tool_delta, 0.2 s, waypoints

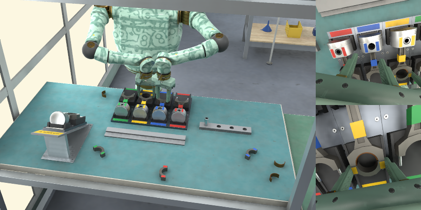R -54 1097 1684, 0 100 0, -99 0 17, 71. L 34 1019 1538, -1 100 0, -85 -1 53, 50. Base. Camera 1152, 0 57 82, 100 -1 0

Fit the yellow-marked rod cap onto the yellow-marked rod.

R500500499500500500484 L499500499500500500500
